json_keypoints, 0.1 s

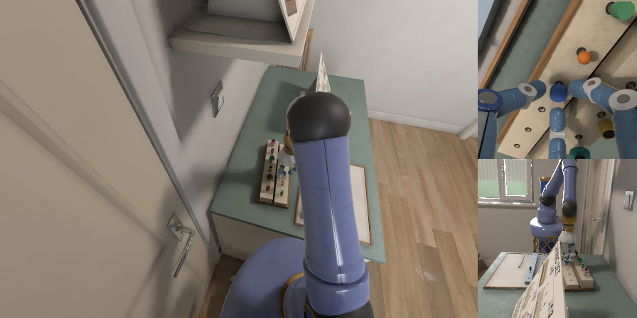R 511 118 72, 3 -1 -100, -9 100 -1, 28, tips 0 -22 147, 19 11 147, -19 11 147. Base. Camera 11 172 781, 57 17 -80, 28 -96 0
{"arm": {"points": [507.6, 119.6, 191.5, 513.6, 94.4, 71.9, 509.2, 142.0, 71.2], "thumb": [0.0, -21.8, 146.7], "index": [19.1, 10.7, 146.9], "middle": [-19.0, 11.1, 146.9]}, "base": [0.0, 0.0, 0.000]}

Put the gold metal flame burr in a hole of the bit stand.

{"arm": {"points": [511.6, 99.1, 212.3, 516.5, 76.5, 92.7, 512.3, 118.2, 92.0], "thumb": [0.0, -19.8, 146.7], "index": [17.1, 9.7, 146.9], "middle": [-17.0, 10.1, 147.0]}}
